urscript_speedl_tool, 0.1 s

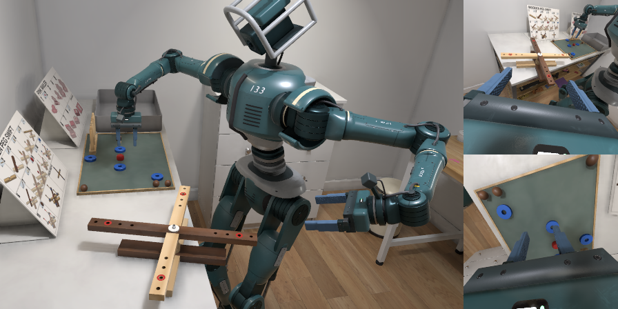R -348 644 1333, 0 100 0, -97 0 -24, 48. L 248 494 736, -86 37 36, 39 0 92, 110. Base. Camera 796, 4 44 90, 100 -10 0

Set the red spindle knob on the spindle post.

speedl(in_tool([-0.187, 0.031, 0.060, 0.01, -0.02, -0.75]), a=5) # right
rq_move(143) # right
speedl(in_tool([0.000, 0.000, 0.000, 0.00, 0.00, 0.00]), a=5) # left
rq_move(0) # left
set_base([0.000, 0.000, 0.00])
